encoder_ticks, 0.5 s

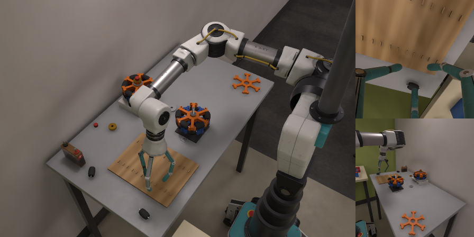R joints 100 -2 -103 82 -76 65 93, 418 265 878, -8 25 -97, -97 21 13, 63, tips 0 -38 199, 33 19 200, -33 19 200. Torso joints 305. Base. Camera 15 735 1931, 35 -55 -76, -84 -54 0
3184,2024,878,2979,1185,2783,3110,63,0,-38,199,33,19,200,-33,19,200,305,0,0,2048

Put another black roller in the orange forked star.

3211,1864,832,2911,1127,2719,3552,63,0,-38,199,33,19,200,-33,20,200,304,0,0,2048
